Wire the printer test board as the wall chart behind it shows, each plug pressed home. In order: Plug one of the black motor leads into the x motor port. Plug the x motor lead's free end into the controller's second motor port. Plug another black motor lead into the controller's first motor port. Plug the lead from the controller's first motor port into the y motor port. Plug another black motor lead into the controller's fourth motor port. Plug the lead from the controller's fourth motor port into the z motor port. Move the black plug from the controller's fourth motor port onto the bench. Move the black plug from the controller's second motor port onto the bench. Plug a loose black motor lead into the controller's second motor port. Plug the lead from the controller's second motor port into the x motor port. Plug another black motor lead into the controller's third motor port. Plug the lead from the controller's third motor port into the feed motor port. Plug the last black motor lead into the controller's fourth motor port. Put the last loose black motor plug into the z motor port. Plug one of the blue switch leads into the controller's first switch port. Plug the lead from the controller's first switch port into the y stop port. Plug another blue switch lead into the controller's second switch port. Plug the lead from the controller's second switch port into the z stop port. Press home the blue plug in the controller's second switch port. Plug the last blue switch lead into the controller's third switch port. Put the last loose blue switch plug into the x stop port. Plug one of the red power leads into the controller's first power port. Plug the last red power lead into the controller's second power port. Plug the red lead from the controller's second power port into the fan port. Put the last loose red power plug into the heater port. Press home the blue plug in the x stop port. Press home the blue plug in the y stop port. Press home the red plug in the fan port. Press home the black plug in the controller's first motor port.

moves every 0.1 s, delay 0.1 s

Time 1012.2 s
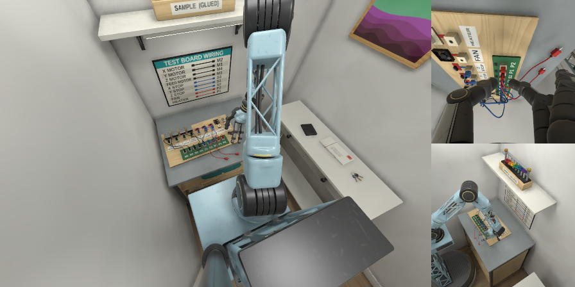C557 R525693407452585479540500408022t500476675i530613666m500522678r470610668e535533371

R516473497i500506494r500510492
R511483497i500504496r500506495
R507490498i500502498
R503495499i500505496
Rr500501499
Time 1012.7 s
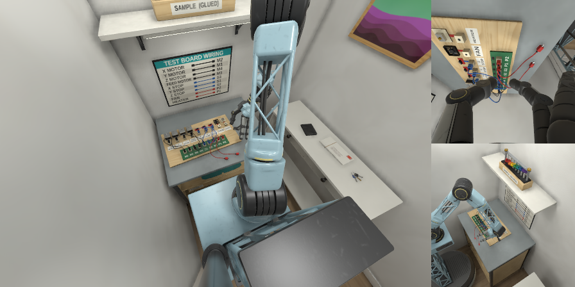C557 R532680407452585479540500408025t500475675i530620661m500523678r470624658e537526363

Ri500503497
hold
hold
R500501500
R499502501501500500500
R498504501502501499500
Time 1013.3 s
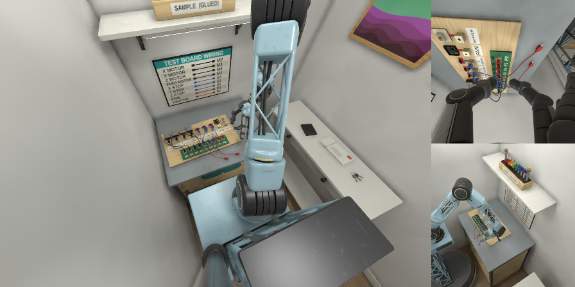C557 R533680407452585478540500408025t500475675i530625657m500523678r470625657e537526363

R497506502503502498500e502499499
R495508502503502497500
R495510504504503497500
R495512504505503496500e502498498
R495513503506504495500
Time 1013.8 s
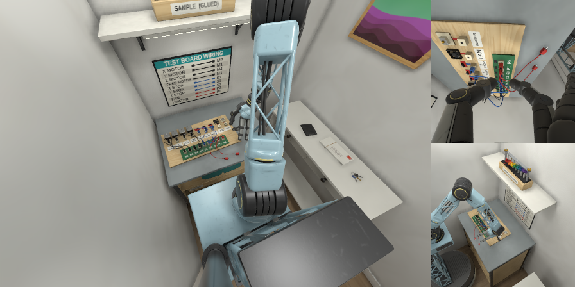C557 R531684408454587484538503407025t500475675i530625657m500523678r470625657e536526363

R495513503506504494500e502497496
R495514503506505494500
R496514503507505493500e501497496
R498513501507505492500
R499513500507506491500e501496495
